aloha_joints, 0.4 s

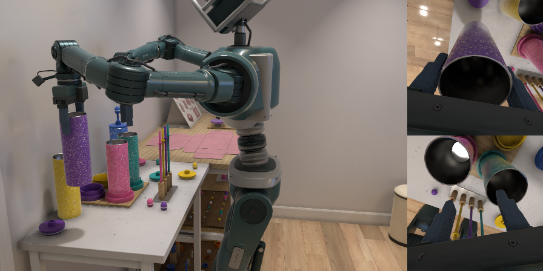R joints 106 14 -101 95 -75 82 -139, 425 3 284, 0 1 -100, 61 -80 0, 58. L joints 100 55 -87 96 -83 101 -139, 472 294 329, -1 0 -100, 0 -100 0, 75. Torso joints 491. Base. Camera -74 1303 587, 16 -95 -25, -99 -17 0
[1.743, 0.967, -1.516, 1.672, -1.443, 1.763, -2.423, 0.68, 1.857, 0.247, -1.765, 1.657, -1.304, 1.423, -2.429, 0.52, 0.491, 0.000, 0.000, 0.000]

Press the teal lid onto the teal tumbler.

[1.950, 0.744, -1.572, 1.485, -1.301, 1.852, -2.363, 0.58, 1.850, 0.544, -1.848, 1.960, -1.391, 1.359, -2.289, 0.35, 0.490, 0.000, 0.000, 0.000]
